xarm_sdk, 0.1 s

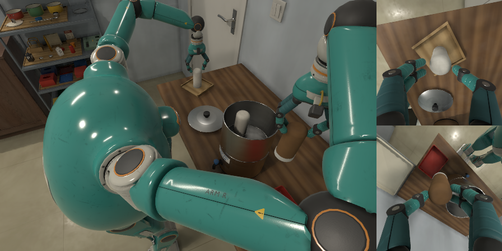R 408 -258 394, 0 0 -100, -68 73 0, 39, tips 0 -28 145, 12 29 146, -12 28 147. L 466 459 127, 0 0 -100, 98 -22 0, 51, tips 0 35 145, 12 -34 147, -12 -34 147. Base. Camera 56 -470 770, 24 63 -74, 93 -38 -3
right.set_servo_cartesian([407.9, -258.2, 393.6, 179.8, 0.0, -136.8])
right.set_gripper_position(262)
right.move_thumb(0.0, -27.6, 145.2)
right.move_index(11.5, 28.7, 146.4)
right.move_middle(-11.5, 28.2, 146.6)
left.set_servo_cartesian([466.2, 459.1, 127.0, 179.9, 0.1, 77.6])
left.set_gripper_position(347)
left.move_thumb(0.0, 34.7, 145.5)
left.move_index(11.5, -33.9, 146.8)
left.move_middle(-11.5, -33.8, 146.8)
base.move(0.0, 0.0, 0.0)

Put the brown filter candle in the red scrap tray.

right.set_servo_cartesian([405.5, -288.1, 387.6, 179.9, -0.2, -137.0])
right.set_gripper_position(162)
right.move_thumb(0.0, 5.2, 130.4)
right.move_index(11.5, 1.0, 136.5)
right.move_middle(-11.5, -0.5, 136.6)
left.set_servo_cartesian([466.1, 458.1, 118.0, 179.9, 0.1, 79.1])
left.set_gripper_position(352)
left.move_thumb(0.0, 35.5, 145.5)
left.move_index(11.5, -34.3, 146.9)
left.move_middle(-11.5, -34.2, 146.8)
base.move(-0.1, 0.0, 0.0)
